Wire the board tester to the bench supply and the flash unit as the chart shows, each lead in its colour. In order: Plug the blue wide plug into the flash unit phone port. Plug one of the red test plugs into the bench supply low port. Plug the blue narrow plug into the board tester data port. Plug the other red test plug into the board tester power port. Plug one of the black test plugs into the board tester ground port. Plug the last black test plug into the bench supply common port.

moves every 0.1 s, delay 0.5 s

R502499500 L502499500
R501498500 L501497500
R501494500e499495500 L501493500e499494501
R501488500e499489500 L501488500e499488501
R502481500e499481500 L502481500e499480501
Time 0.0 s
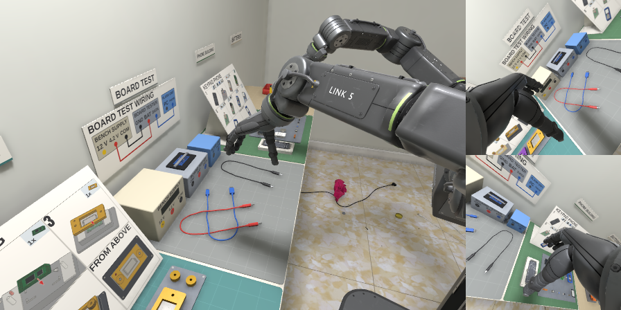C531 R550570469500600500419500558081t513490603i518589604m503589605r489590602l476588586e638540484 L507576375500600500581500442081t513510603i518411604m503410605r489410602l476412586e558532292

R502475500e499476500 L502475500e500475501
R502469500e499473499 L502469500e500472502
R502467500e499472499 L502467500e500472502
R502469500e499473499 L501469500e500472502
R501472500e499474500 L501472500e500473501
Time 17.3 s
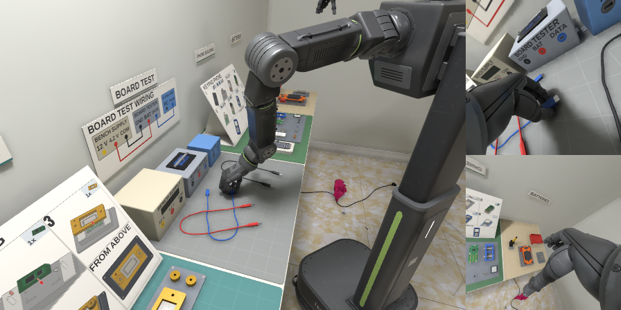C531 R603520581500600500456500590081t513490603i518589604m503589605r489590602l476588586e688490552 L495646432500600499600500508014t513475605i520448606m505448606r492466556l483467550e519533406

Lr500500498
Lr500500498l500500498
hold
Lr500500498l500499498
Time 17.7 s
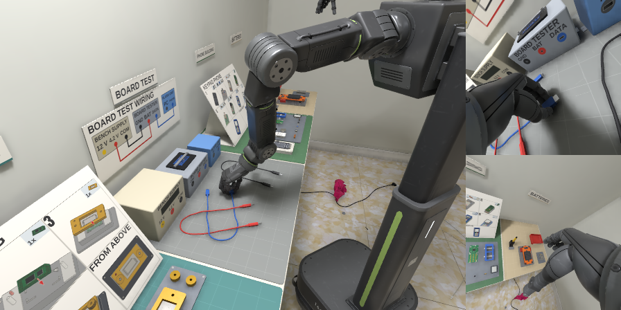C531 R603520581500600500456500590081t513490603i518589604m503589605r489590602l476588586e688490552 L495647432500600499600500508012t513472604i519448605m505448605r492467553l482467548e519534406

hold
hold
Lr500499498l500499499
hold
hold
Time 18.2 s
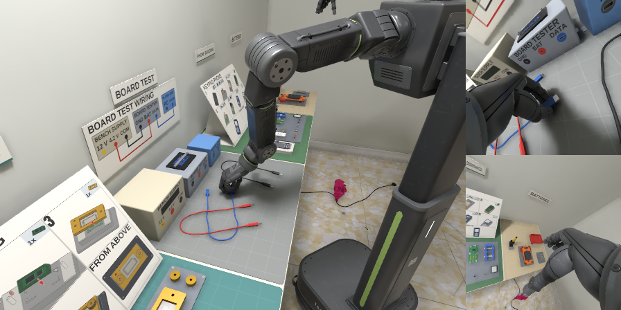C531 R603520581500600500456500590081t513490603i518589604m503589605r489590602l476588586e688490552 L495647432500600499600500508012t513472604i520448605m506448605r492467550l482467545e519534406

L501497500
L502494500r499499499l500500499
L502490500
L502487500
L501486500500498500500
L501486502500495500500
L502486506500492499500
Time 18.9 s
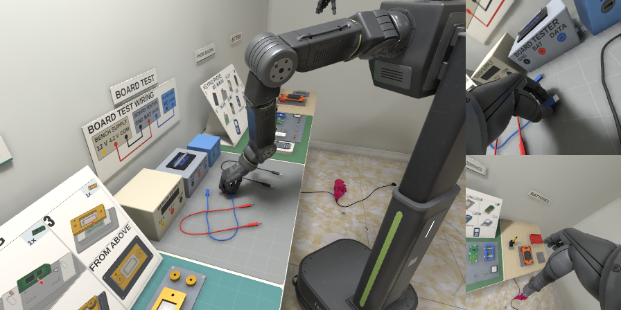C531 R603520581500600500456500590081t513490603i518589604m503589605r489590602l476588586e688490552 L495647432500600499600500508012t513472604i520448605m506448605r492466548l482465543e519534406

L502486510500491500500
L503487515500489500500
L503488518500488500500
L504490522500487500500
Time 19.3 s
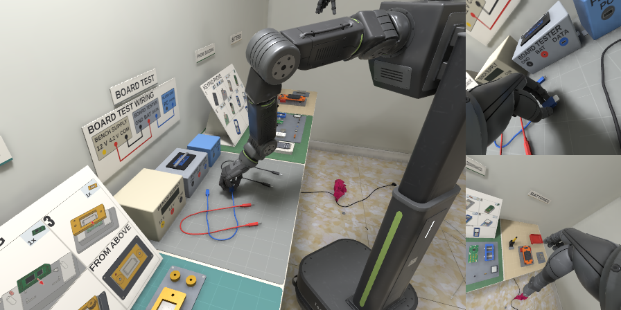C531 R603520581500600500456500590081t513490603i518589604m503589605r489590602l476588586e688490552 L496643432500600499600500508012t513472604i520448605m506448605r491465547l482465543e519531403

L505492523500486500500
L505493526500485500500
L505495528500484500500
L504495529500484500500
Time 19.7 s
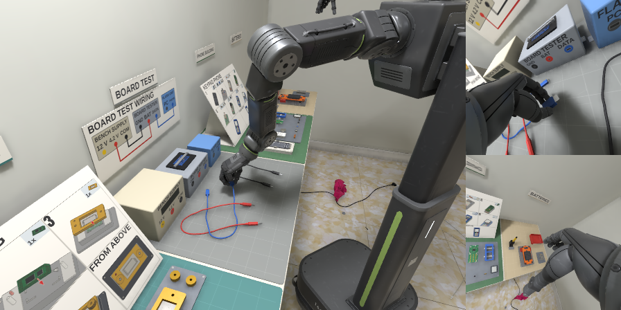C531 R603520581500600500456500590081t513490603i518589604m503589605r489590602l476588586e688490552 L496638435500600499598500519012t513472604i520448605m506448605r491465547l482465543e520529402

L503496531500484500500
L503497531500483500500
L503498532500483500500
L503499531500482500500
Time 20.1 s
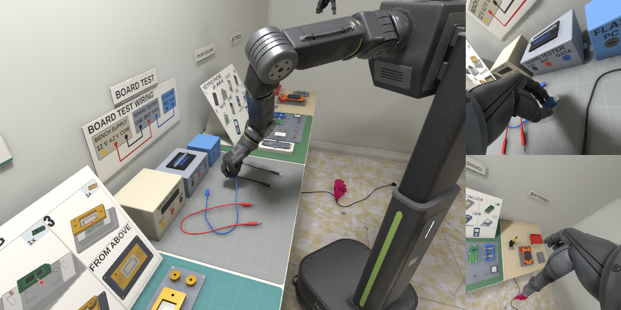C531 R603520581500600500456500590081t513490603i518589604m503589605r489590602l476588586e688490552 L497636443501600499594500535012t512472604i520448605m506448605r491465547l482465543e518532406

L503500531500482500500e492508539
L502500531500483500500e492502545
L500499531500483501500t504477491m498512495r500499500e492497548
L499499530500484501500
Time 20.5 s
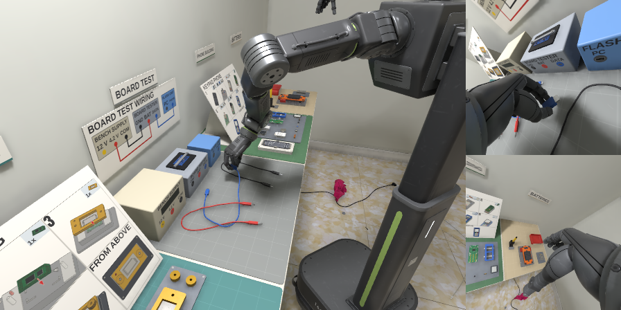C531 R603520581500600500456500590081t513490603i518589604m503589605r489590602l476588586e688490552 L498634453501600500585499552012t512472604i520448605m506448605r491465547l482465543e516536413

L498500529500484501500e498501542
L497501528500484500500
L497501527500485500500e502502538
L496502525500486500500
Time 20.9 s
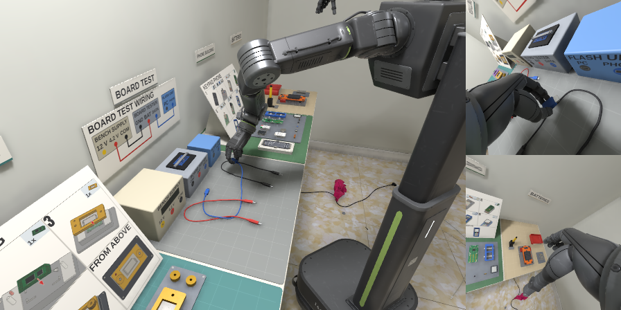C531 R603520581500600500456500590081t513490603i518589604m503589605r489590602l476588586e688490552 L499635464502600500572499569012t512472604i520449605m506448605r491465547l482465543e514540425

L495502523500487500500
L494503520500488500500e505506528
L493503517500489500500
L492503513500490501500
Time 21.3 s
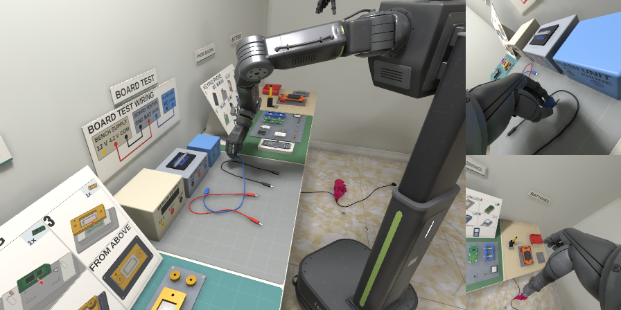C531 R603520581500600500456500590081t513490603i518589604m503589605r489590602l476588586e688490552 L498635474501600500558499582012t513473604i519448605m504449605r491464547l482465543e513539439

L492502510500492501500
L494501506500495500500t502477490m501510495
hold
hold
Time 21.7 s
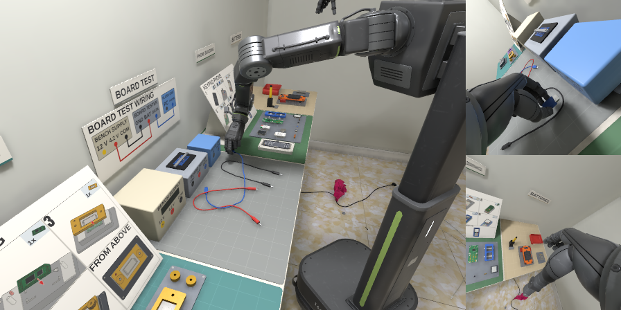C531 R603520581500600500456500590081t513490603i518589604m503589605r489590602l476588586e688490552 L496636482501600500544500590012t513473604i519448605m504449605r491464547l482465543e514541450

L501499499501500501500
hold
hold
L501499500500500500500
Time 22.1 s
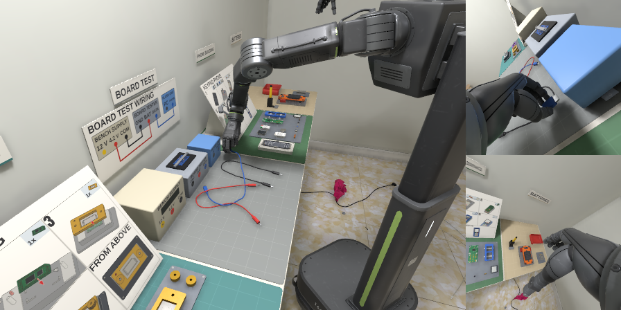C531 R603520581500600500456500590081t513490603i518589604m503589605r489590602l476588586e688490552 L493638486501600500534500594012t513473604i519448605m504449605r491464547l482465543e516543455

hold
hold
hold
hold
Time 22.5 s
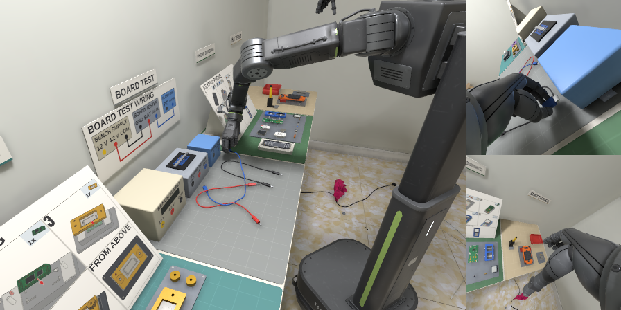C531 R603520581500600500456500590081t513490603i518589604m503589605r489590602l476588586e688490552 L493638487501600500534499594012t513472604i520448605m506448605r491464547l482465543e516543455

hold
hold
hold
Lt502478491
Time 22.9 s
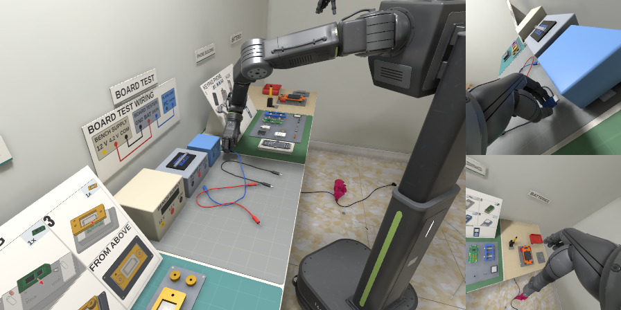C531 R603520581500600500456500590081t513490603i518589604m503589605r489590602l476588586e688490552 L493638487501600500534499594012t513472604i520448605m506448605r491464547l482465543e516544456

hold
hold
hold
hold
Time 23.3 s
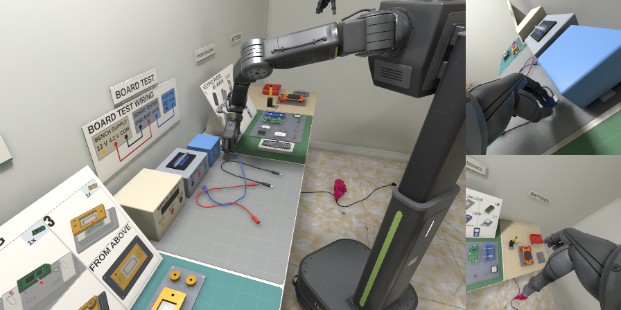C531 R603520581500600500456500590081t513490603i518589604m503589605r489590602l476588586e688490552 L493638487501600500534499594012t513472604i520448605m506448605r491464547l482465543e516544456

hold
L501498499
L500498499499499500500
L499497500e501498507
L498497501
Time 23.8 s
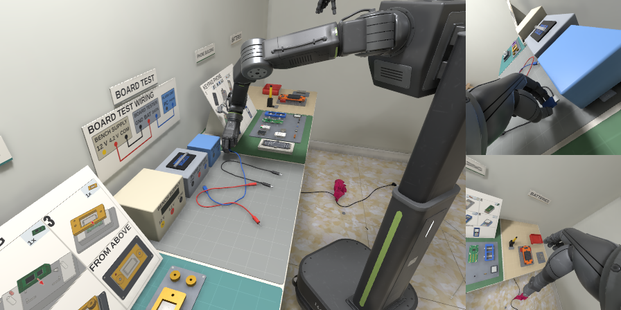C531 R603520581500600500456500590081t513490603i518589604m503589605r489590602l476588586e688490552 L493638487501600500534499594012t513472604i520448605m506448605r491464547l482465543e516544456

L497497501
L497498501e501498507
L498499501
L498499501
Le502498507
